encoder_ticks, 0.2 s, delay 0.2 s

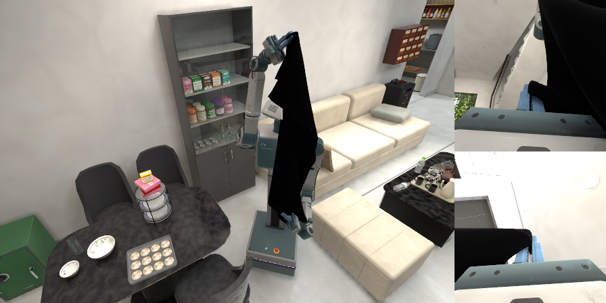R joints 123 -16 70 34 -56 -72, 415 55 2025, 41 68 61, -31 -52 79, 6. L joints 1 -1 95 134 -82 -100, 471 86 1070, 6 -69 72, -97 -22 -13, 3. Torso joints 815. Camera 1448 114 2162, -79 -28 -55, -28 96 -8
3450,1865,2842,2432,1410,1228,6,2056,2031,3133,3572,1110,905,3,815

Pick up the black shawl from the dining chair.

3359,1974,2962,2547,1287,1194,7,2115,2204,3220,3630,1249,837,0,815
